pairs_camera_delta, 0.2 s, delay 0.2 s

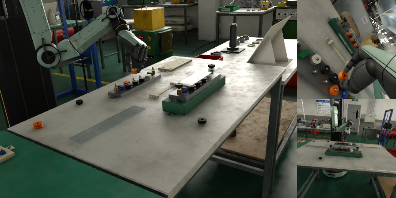R -58 -132 1283, -9 99 5, 82 10 -57, 13, tips 18 32 148, 21 74 150, 8 54 75, -13 52 68. Base. Camera 435, -6 -93 -37

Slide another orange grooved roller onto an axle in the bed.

position x=-8 y=+8 z=+36 rotation rx=+0.6 ry=+0.1 rz=+0.4 grip=-12 thumb thumb_x=+3 thumb_y=+21 thumb_z=-6 index index_x=+3 index_y=-20 index_z=-7 middle middle_x=+0 middle_y=+0 middle_z=+0 ring ring_x=+0 ring_y=-1 ring_z=+0 | base forward=+0 left=+0 turn_left=+0.0
